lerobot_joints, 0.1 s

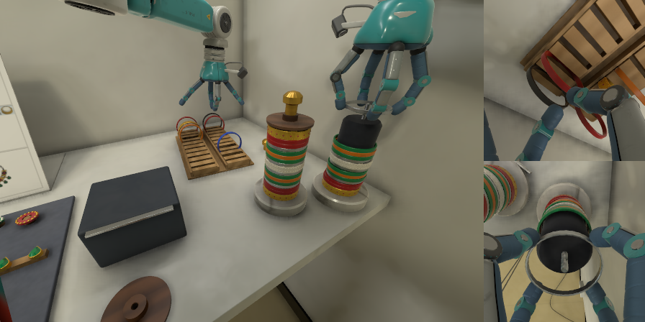R joints 91 4 -59 49 77 -98 135, 509 56 985, 0 0 -100, 28 -96 0, 61, tips 0 -37 123, 37 0 123, 0 38 123, -38 0 123. L joints 76 47 -77 34 -87 86 -121, 591 457 901, -8 5 -100, -53 -85 0, 9, tips 0 12 122, 96 0 109, 0 -11 122, -96 0 109. Torso joints 449. Base. Head 34 31. Camera 151 51 1064, 70 48 -52, 56 -83 0
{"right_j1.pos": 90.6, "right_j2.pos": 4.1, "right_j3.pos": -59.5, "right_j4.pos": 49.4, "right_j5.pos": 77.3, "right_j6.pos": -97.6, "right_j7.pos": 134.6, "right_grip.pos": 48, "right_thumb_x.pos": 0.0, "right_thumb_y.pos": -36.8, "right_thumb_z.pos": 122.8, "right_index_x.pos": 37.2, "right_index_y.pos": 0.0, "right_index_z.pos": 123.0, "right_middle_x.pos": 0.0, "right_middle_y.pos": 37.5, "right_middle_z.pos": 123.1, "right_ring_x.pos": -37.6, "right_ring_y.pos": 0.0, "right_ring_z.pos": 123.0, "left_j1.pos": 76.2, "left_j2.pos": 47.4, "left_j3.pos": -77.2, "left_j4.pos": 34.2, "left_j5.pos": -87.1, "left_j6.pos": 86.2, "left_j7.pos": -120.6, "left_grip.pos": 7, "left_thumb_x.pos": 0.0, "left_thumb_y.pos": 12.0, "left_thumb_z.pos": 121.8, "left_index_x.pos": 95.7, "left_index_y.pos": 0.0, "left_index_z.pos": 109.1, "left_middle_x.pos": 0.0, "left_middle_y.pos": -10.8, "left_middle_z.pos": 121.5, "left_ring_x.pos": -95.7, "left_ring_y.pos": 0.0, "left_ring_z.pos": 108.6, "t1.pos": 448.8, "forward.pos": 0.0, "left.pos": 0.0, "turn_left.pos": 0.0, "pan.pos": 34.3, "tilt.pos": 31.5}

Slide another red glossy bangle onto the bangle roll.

{"right_j1.pos": 89.6, "right_j2.pos": 4.2, "right_j3.pos": -62.6, "right_j4.pos": 49.9, "right_j5.pos": 78.5, "right_j6.pos": -94.8, "right_j7.pos": 135.0, "right_grip.pos": 37, "right_thumb_x.pos": 0.0, "right_thumb_y.pos": -32.9, "right_thumb_z.pos": 122.3, "right_index_x.pos": 32.1, "right_index_y.pos": -1.0, "right_index_z.pos": 122.8, "right_middle_x.pos": 0.0, "right_middle_y.pos": 31.2, "right_middle_z.pos": 121.8, "right_ring_x.pos": -32.5, "right_ring_y.pos": -1.0, "right_ring_z.pos": 122.8, "left_j1.pos": 76.2, "left_j2.pos": 47.4, "left_j3.pos": -77.2, "left_j4.pos": 34.2, "left_j5.pos": -87.1, "left_j6.pos": 86.2, "left_j7.pos": -120.6, "left_grip.pos": 5, "left_thumb_x.pos": 0.0, "left_thumb_y.pos": 11.4, "left_thumb_z.pos": 121.6, "left_index_x.pos": 95.3, "left_index_y.pos": 0.0, "left_index_z.pos": 109.5, "left_middle_x.pos": 0.0, "left_middle_y.pos": -9.4, "left_middle_z.pos": 121.0, "left_ring_x.pos": -95.4, "left_ring_y.pos": 0.0, "left_ring_z.pos": 109.4, "t1.pos": 449.0, "forward.pos": 0.0, "left.pos": 0.0, "turn_left.pos": 0.0, "pan.pos": 34.3, "tilt.pos": 31.5}
